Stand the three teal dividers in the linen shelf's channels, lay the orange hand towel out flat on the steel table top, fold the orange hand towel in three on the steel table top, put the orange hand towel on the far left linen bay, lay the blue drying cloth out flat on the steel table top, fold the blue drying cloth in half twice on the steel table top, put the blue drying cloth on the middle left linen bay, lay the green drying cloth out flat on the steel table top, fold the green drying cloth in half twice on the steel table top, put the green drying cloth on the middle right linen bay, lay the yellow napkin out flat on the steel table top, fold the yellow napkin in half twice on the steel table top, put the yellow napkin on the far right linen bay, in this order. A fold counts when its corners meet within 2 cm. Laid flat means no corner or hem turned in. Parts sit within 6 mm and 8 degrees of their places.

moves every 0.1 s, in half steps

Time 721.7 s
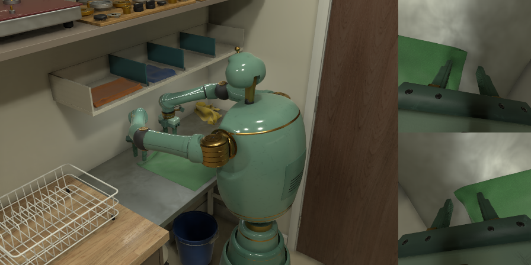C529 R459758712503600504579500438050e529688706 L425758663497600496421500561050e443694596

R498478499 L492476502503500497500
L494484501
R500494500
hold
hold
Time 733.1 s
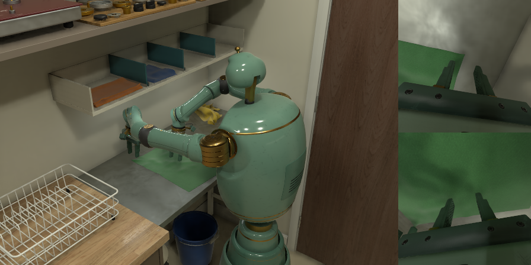C529 R469754654488598484578499438045e529681707 L416757669494600500422495562039e448694603

R497490563505502495500 L506494499
R497490567505502497500 L506496499498502499504
R497492569505502497500 L506496499
R495494569505500495500 L508496498500500498503
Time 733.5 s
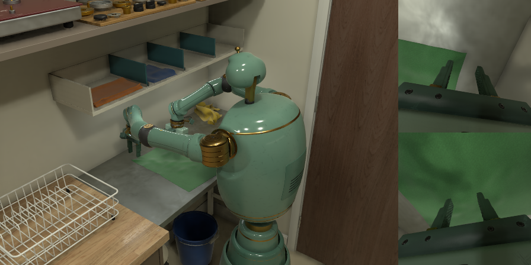C529 R468752670491599488577499437050e533680711 L418756669495600499423497563050e448694602

R492494566505500495500 L508496498500500498500
R493496562505502497500 L508496498
R496498559505502497500 L508496498498502499500
R496500557507502494500e500494500 L506496499
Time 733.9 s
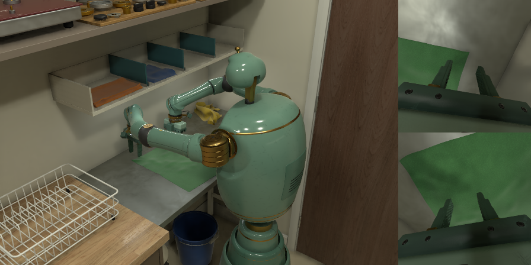C529 R466752684495599491577498436050e535681712 L419756669496600498423498564049e448694602

R494502555507502494500 L508496500500502498500
R494502555507502494500 L508498498500502498500
R494504557507502494500 L508496498498502499500
R494506555507502496500 L510496499498502499500
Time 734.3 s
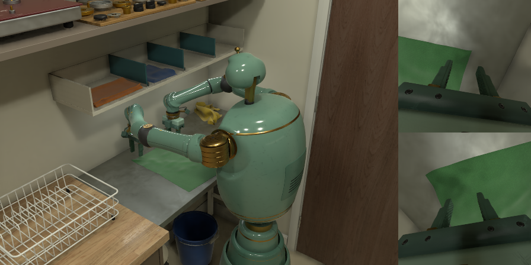C529 R464752696499600496576498435050e534681712 L421755669497600497424500565049e448694602

R494508555505502497500 L508496500
R493508553507502494500 L508496498500502498500
R492508550 L508498498
R491506546505502497500 L508498500498502499500
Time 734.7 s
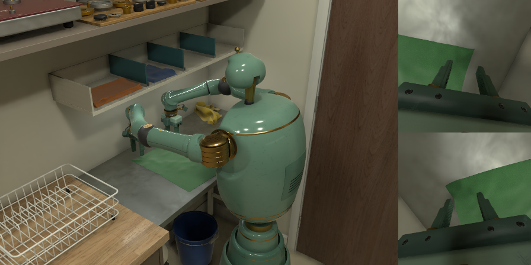C529 R462754708502600499575497434050e532684710 L422755668498600497425501566049e447693602

R494504534505500497500 L508498500
R495504522504500499500
R499502511
R500500502502500500500
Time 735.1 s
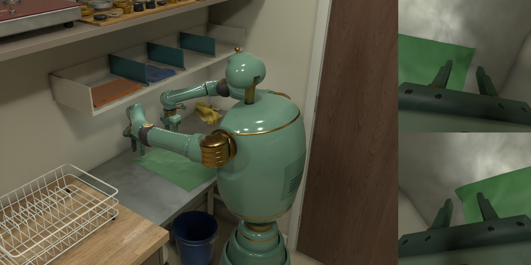C529 R462755712504600501575498433050e530686708 L423755669499600496425502566049e448693603

hold
hold
hold
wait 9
R500502498 L500502498
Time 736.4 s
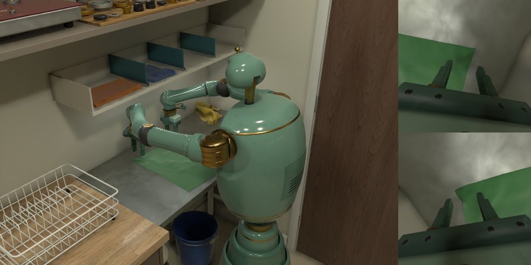C529 R461755712504600501575498433050e530686708 L423755669499600496425502567049e448693603

R497504497500500500503 L497504497500500500503
R497508495500498502500 L495508495500498500500
R497512495500496502493 L495512495502498500493
R497516495 L497516495502498500500
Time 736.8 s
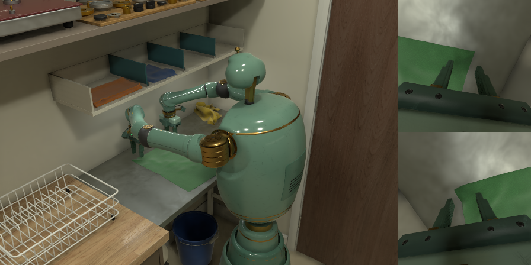C529 R461757711503600502576499435045e530687708 L422757668499600496425502566045e448695602

R497518495502498500500 L497518495500496502500
R500518498502498501500 L497518495500496502500
R500516500500498502500 L500516498
R502514500500498502500 L500516500502500501500
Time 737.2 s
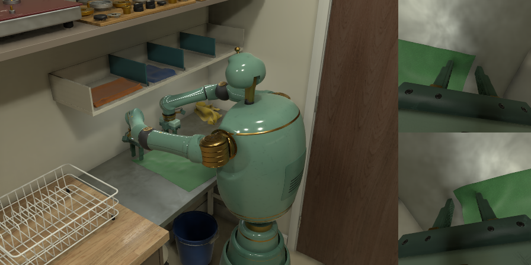C529 R460762711503600502577499436045e529689707 L421761667498600497423501564045e447697602

R500514498 L500516500
R502512500502500501500 L500512498500500502500
R502508500 L502508500
R502504500 L502504500
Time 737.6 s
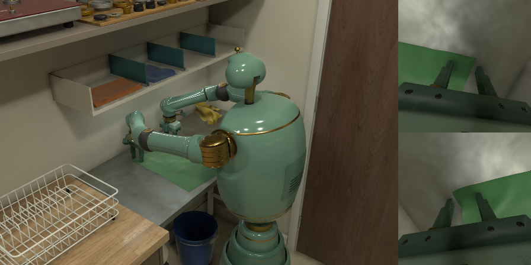C529 R460764711502600503577501436045e529691707 L421764667497600498423499564045e448698601

hold
hold
R500504500
R499504502 L498502500
R495502503 L496502501500498502500
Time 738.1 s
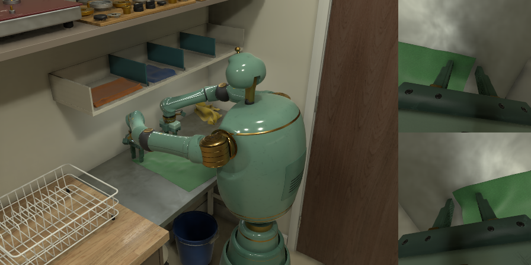C529 R460764711502600503577500436046e529691707 L421764667497600498423499564046e448698602

R493502506 L496502501
R491502506500498502500 L496502501
R489502507 L494502501500498500500
R490502509500498500500 L494502500
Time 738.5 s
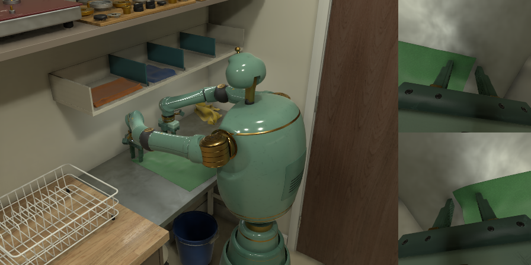C529 R458764712501600503577501437046e528692705 L420764668497600498422499563046e448698602

R490504509 L496502499
R489504507 L494502501
R489504507502498501500 L495502503500498502500
R489504507 L497502503
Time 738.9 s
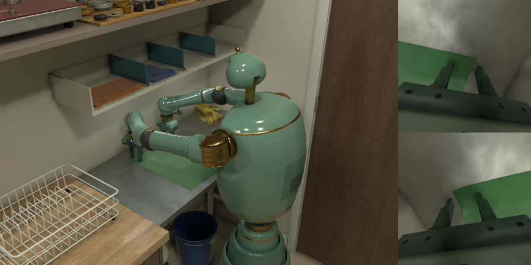C529 R456764714502600503578501438046e525693702 L419764668497600498422499562046e449698603

R489504507 L494502501500498500500
R491504506 L494502501
R491504506500498500500 L494502501
R493504506
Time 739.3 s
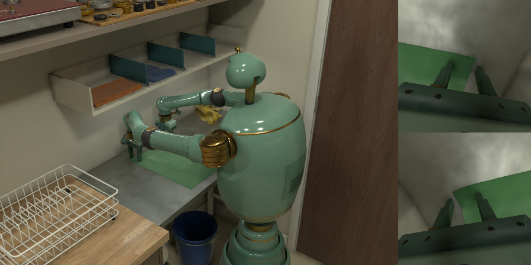C529 R454764715502600503579500438046e523694698 L418764668498600497421500562046e450698604

R495504503 L499502502500498502500
L499502502
R499504502
hold
hold
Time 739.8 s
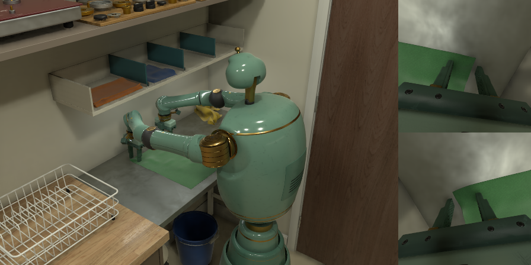C529 R454764715502600503579500439046e522695697 L418764668497600497421499561046e450698605

R502504500500500500494 L501504498500500500494
R503504497500500500489 L503504495500500498489
R503504497500500498500 L505504495
R505504497500500498494 L505504497500500498494
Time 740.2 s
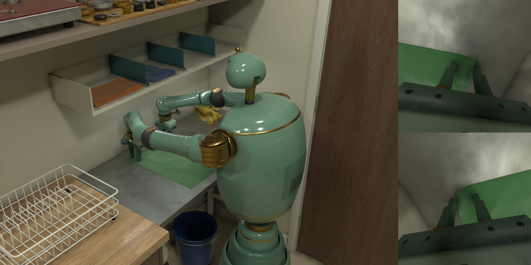C529 R454764715502600503579500439034e522695697 L418764668498600497421500561034e450698604

R505504495 L505504497
R505504497500500500495 L505502497500500500495
R505504497 L505502495498500500500
R505504497500500500496 L503502495498500499496e497494497
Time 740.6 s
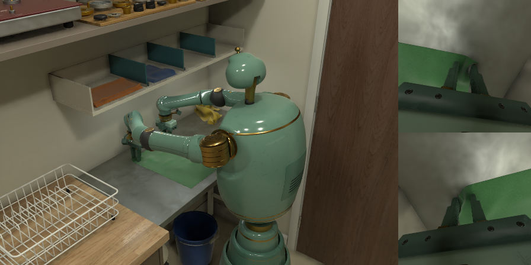C529 R455764714503600502579499438023e523694699 L420764667499600497421501561023e449698603

R507504496e503494505 L503502497e497494495
R505504497500500498494 L503502497500500500494
R505504495 L505502495
R507504494500500500495 L505502495500500500497
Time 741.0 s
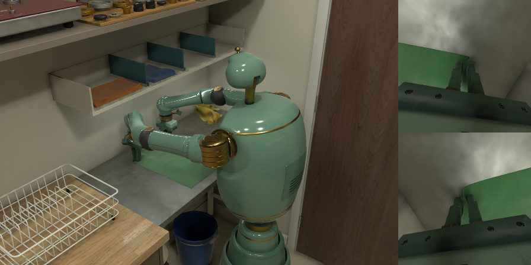C529 R456764713504600502579498439014e524693700 L420764666499600496421501561013e448698602

R507504496 L505502497
R505504497500500500495 L505502497500500500495
R507504496 L505502495500500500495
R507504496 L505502495
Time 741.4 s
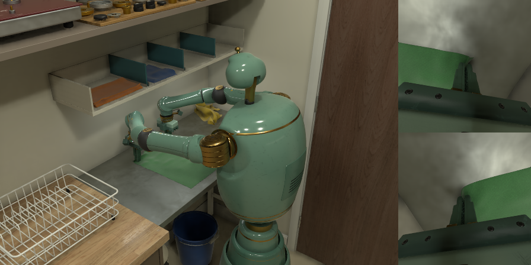C529 R457764712503600502579499439003e525692702 L421764665499600497421501561003e447698600

hold
hold
L501502498
hold
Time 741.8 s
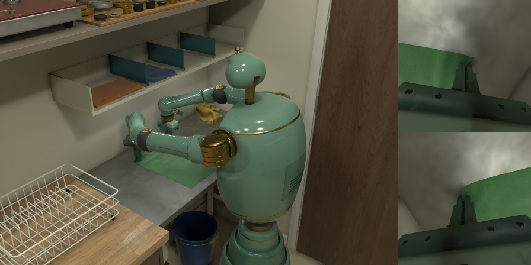C529 R458764712503600502579499438003e526692703 L422764665499600497421501561003e446698599

hold
hold
R505498497500500502500 L501494498502500501500
R509488494503500505500 L505486495505500505500
R513474493507500511500 L508472492510500508500
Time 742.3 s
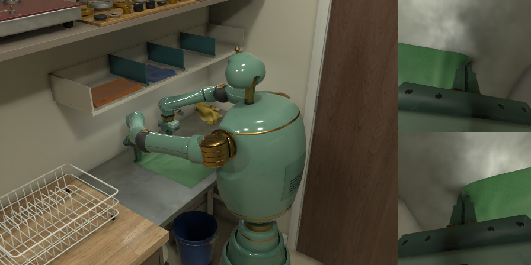C529 R458763712501600503579501438003e528691705 L422763665497600498421499561003e444697597

R516462490508500515500 L511464487513500509500
R521454486508500516500 L514458484513500511500
R523452484508500516500 L519456485514500513500
R522454482508500516500 L520456482514500515500
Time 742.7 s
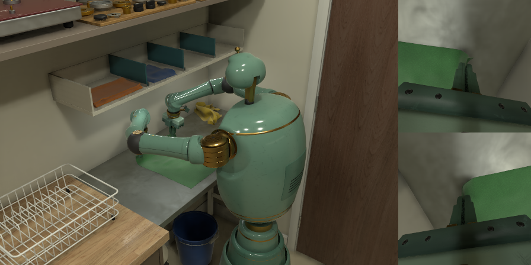C529 R462754709489599510578515439003e538682714 L425754662488599508422486561003e438692585

R522454480510500516500e537456522 L522456482514500515500
R522456480512500515500e533456516 L524456481512500514500
R524458481512498515500 L524456481512500514500e489468466
R526458481510498514500 L526454481512500514500
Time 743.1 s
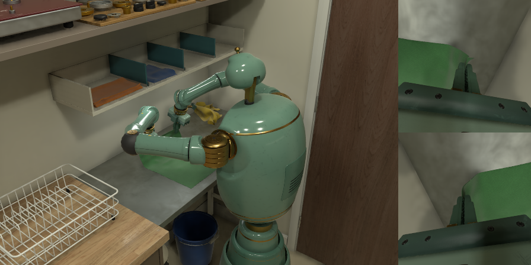C529 R466746705478596517576528441003e546673719 L430746658478596517424472559003e435686576

R524456479509500512500 L528452480510500514500
R524458479509500510500 L526454479507500513500
R524458481508500508500 L526456479506500509500
R524460481506500509500 L524462481506500507500
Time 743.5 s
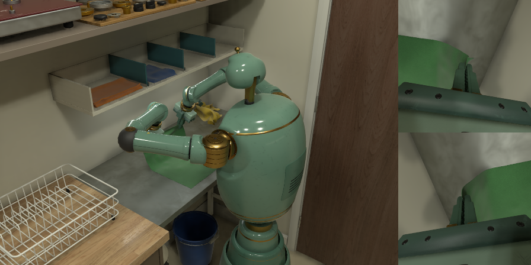C529 R472735701468592524573540444003e551666720 L436735654468591525428460556003e434680570

R523464484506500507500 L521466484506500507500
R517474487505500505500 L517474487503500505500
R512482489 L512480491501500504500
R507490494 L507490494500500502500
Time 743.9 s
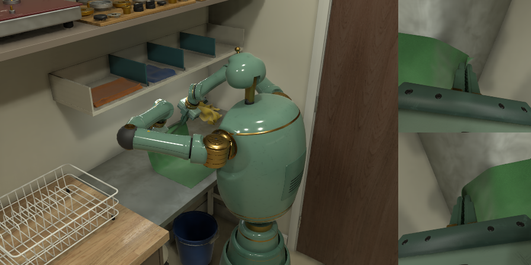C529 R476730698464589528571545445003e555662720 L440729651464589528429455555003e434676568

R502496500500500500500
hold
hold
hold
B499500500
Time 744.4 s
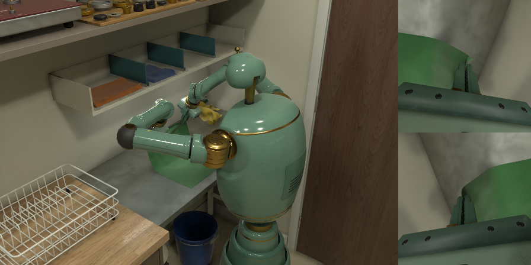C529 R476729698464589528571545445003e555661721 L440728651464589528430455555003e434675568

B490500500
R501498498 B475500500
B462500500
B456501501
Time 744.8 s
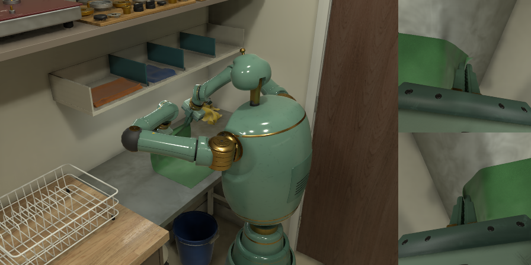C529 R484729692465589527571545445003e562661715 L447729645464589528429455555003e442675562

B458501501
B470500500
B486500500
hold
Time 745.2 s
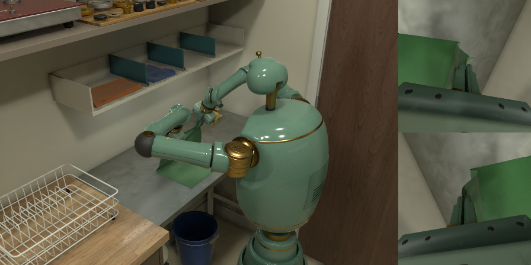C529 R494728683464589528571545446003e572661706 L458728636464589528430454554003e452675554

hold
hold
hold
hold
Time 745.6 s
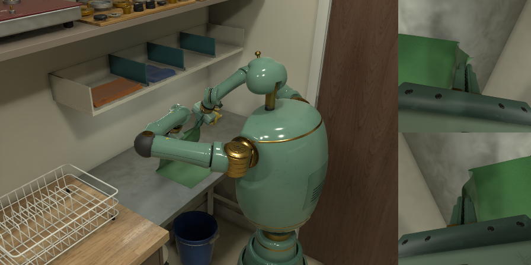C529 R494729683464589528571545445003e572661706 L457728636464589528430455554003e452675553

hold
hold
hold
hold
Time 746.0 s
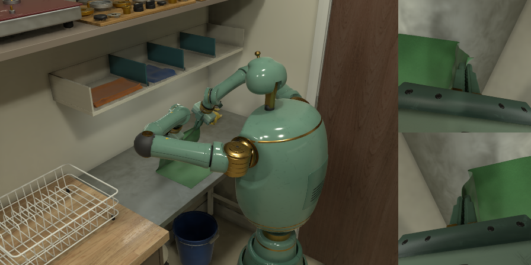C529 R494729684464589528571545445003e572661706 L457728636464589528430455554003e452675554

hold
hold
hold
R502500500e500498498 L502500500e502498500
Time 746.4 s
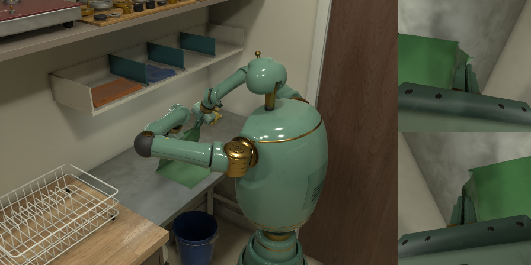C529 R494729684464589528571545445003e572661706 L457728637464589528430455554003e452675554

Re500494498 Le504494499
Re497490497 Le504492499
R500502498e497490497 L501502498e506492499
Re497488497 L500502500e506488499
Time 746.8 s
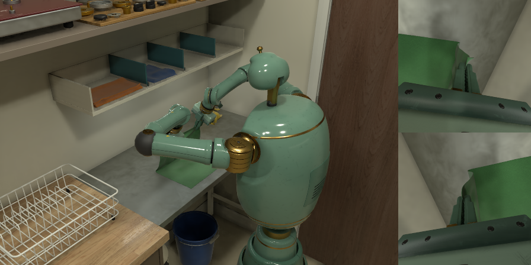C529 R493729684464589528571545445003e572659706 L457728637464589528429455554003e453674553

Re499486494 L500500500e508486498
Re499486494 Le508486498
Re499484494 Le510484498
Re499484494 Le510484499
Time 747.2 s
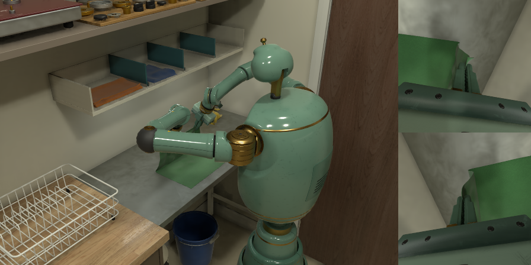C529 R493729684465589528571545445003e571656704 L457729637464589528430455555003e454670553

R502500500e499482494 Le510482499
Re499484494 Le510482499
R502498500e499484494 Le510482498
Re499484494 Le508484500
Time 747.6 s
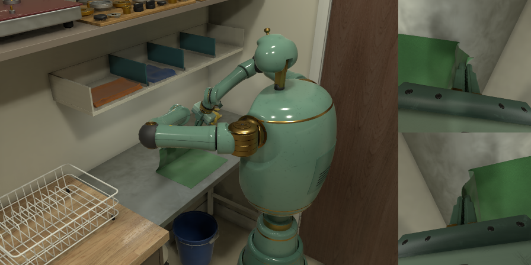C529 R494729684465589528571545445003e571652703 L457729637464589527429455554003e457666553

Re499488494 L502496500e508486500
Re499490494 Le506488500
R500496500e499490496 L500496500e506488499
Re500494498 Le504492499
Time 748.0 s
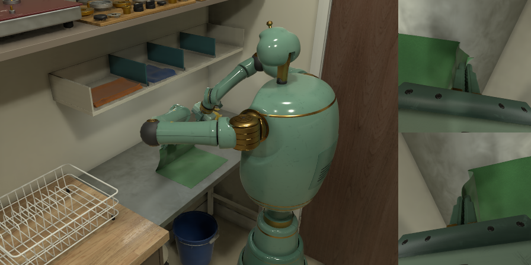C529 R494729684465589527571545445003e570650702 L457729637464589528429455555003e458664553

hold
hold
hold
hold
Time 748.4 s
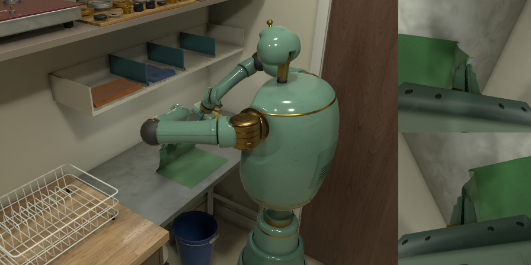C529 R494729684464589527571545445003e570650701 L457729637464589528430455555003e458663553

hold
hold
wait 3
R505502497500500502500 L505502497500500502500
R510506491503500503500 L511508495503500503500
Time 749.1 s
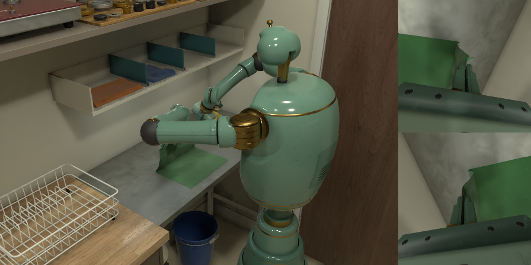C529 R494729684464589528571545445003e571650702 L457728637464589528430454554003e458663553

R514512490503500503500 L515514492503500503500
R517518487503500505500 L516520490503500505500
R521522484506500507500 L520524489506502507500
R522524482506500507500 L522526488506502507500
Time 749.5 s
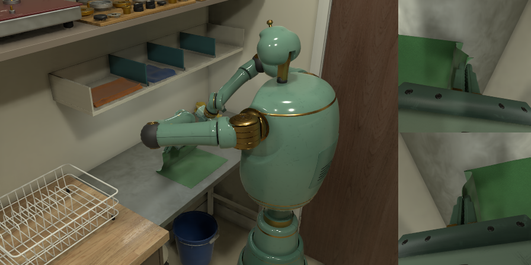C529 R497733681461587530569550447003e571652702 L461733635460587531432450553003e458666552

R522526482506500507500 L523526484505500505500
R522526482506502507500 L522526482503500505500
R524526481505502505500 L522526482503500505500
R522524482503500503500 L522528482503500505500
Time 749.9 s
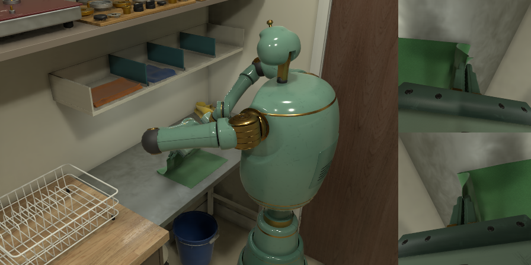C529 R502739677457584534566555449003e571657702 L466739631457584533434446552003e459671551

R520524482503500503500 L520526482503500503500
R519524485503500503500 L520524482503500503500
R515520488 L515516486
R510514491500500502500 L512510491
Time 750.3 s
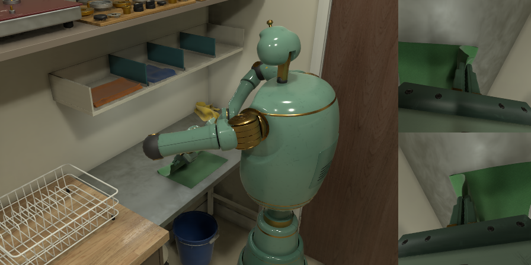C529 R506744674455582535565557449003e571662702 L470744628455582535435443550003e460676549

R507508496 L507506496
hold
hold
hold
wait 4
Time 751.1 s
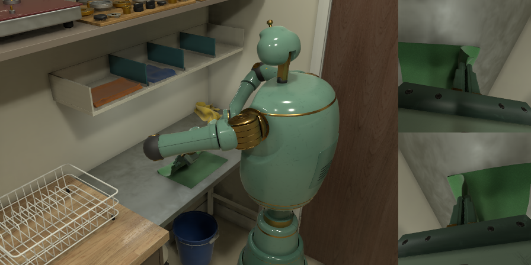C529 R507745673455582535565557450003e572663702 L471745627455582535435443551003e460676549

R502494500 L500492500
R502488501 L500486500
R501480504500500498500 L499478502
R501474504 L499474504500500498500
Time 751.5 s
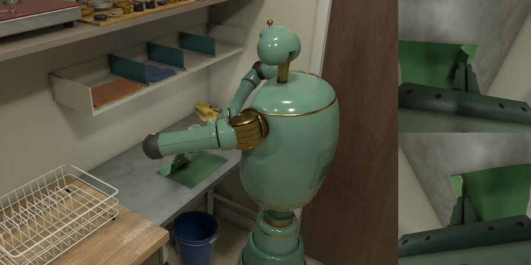C529 R507742674455582535565557449003e572661703 L471742628455582535435443551003e460675549

R500468506498500499500e505468503 L498470507497500497500
R498466507497500497500e505466503 L498468507
R495466505 L496466507498500499500
R493468506497500497500 L493468506497500497500
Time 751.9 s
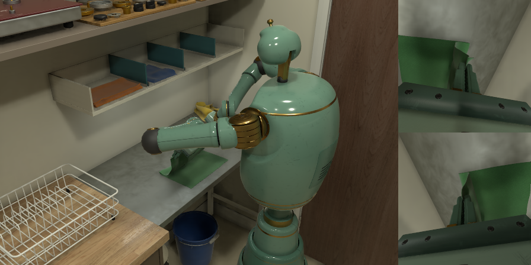C529 R507735675457584534566555449003e573655703 L470735629457584533434446552003e459670550

R492466508497500497500 L491468506497500497500
R490468509497500497500 L491470506497500497500
R490470509497500497500 L490472509497500497500
R489474507497500497500 L490474509497500497500
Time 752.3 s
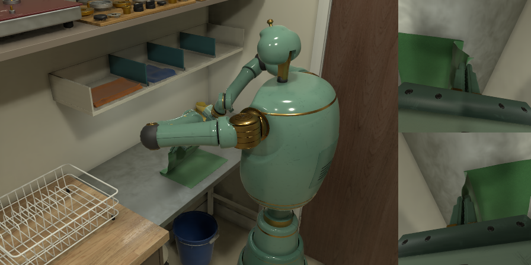C529 R504728677459586532568552447003e575650704 L467729631459586531432449553003e458666550

R491478506 L491480506
R495486503500500498500 L495486503500500498500
hold
R500496500 L500496500
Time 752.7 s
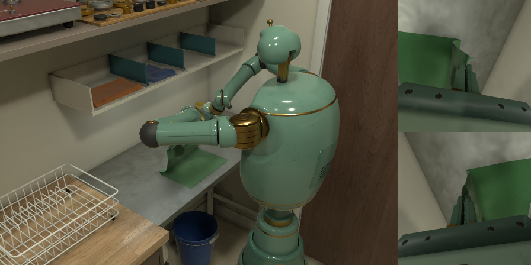C529 R503726678460586531568550447003e575648704 L466726632460586531432450553003e458664550

R500498500
hold
hold
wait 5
R503504497 L503504495
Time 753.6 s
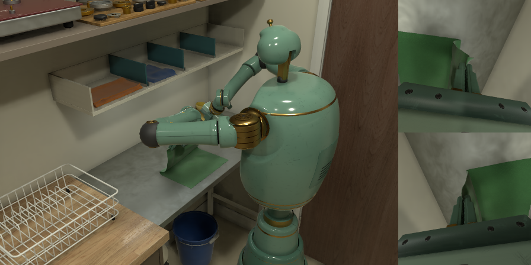C529 R503726678460586531568551447003e575648704 L466726631460586531432450553003e458663550

R507510494 L506510492
R510516491502500501500 L510516491500500502500
R514520490503500503500 L512520491503500503500
R515524488 L515524488503500503500
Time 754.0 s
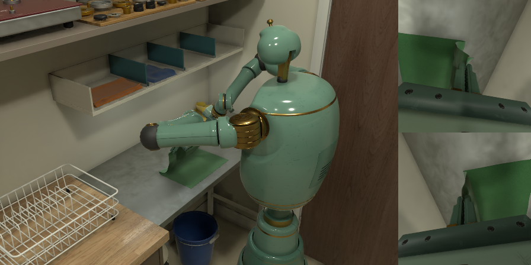C529 R505730676459585532567552448003e574650704 L469730630459585532433448553003e458666550

R517526487503500503500 L517526485503500503500
R517526487503500503500 L517526485503500503500
R517528487503500503500 L517526487503500503500e502514501
R515528488503500503500 L517528487
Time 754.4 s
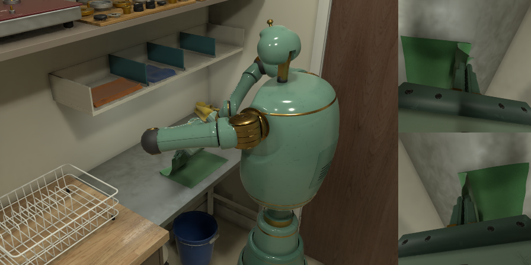C529 R509736674457584534566555449003e574655704 L472736627457584534434445552003e459670549

R517528485 L517528487500500502500
R517526485500500502500 L517528487503500503500
R515526486503500503500 L519526487
R515524488 L517522487
